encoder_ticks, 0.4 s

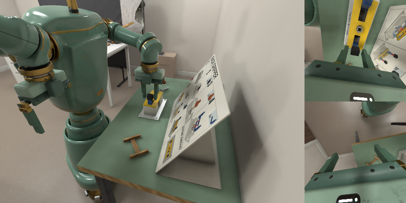R joints 36 131 -26 144 -84 74 -171, 287 -379 973, 0 0 -100, 0 100 0, 110. L joints 89 -6 -72 77 121 -133 38, 479 -91 905, 0 0 -100, 100 -1 0, 41. Torso joints 232. Base. Camera 659 -643 1254, -25 80 -55, 96 29 -1
2458,3544,1753,3684,1097,2889,97,110,3063,1977,1224,2929,3426,537,2478,41,232,0,0,2048

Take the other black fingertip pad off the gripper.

2458,3544,1753,3684,1097,2889,97,110,3066,1977,1224,2928,3430,537,2478,1,232,0,0,2048
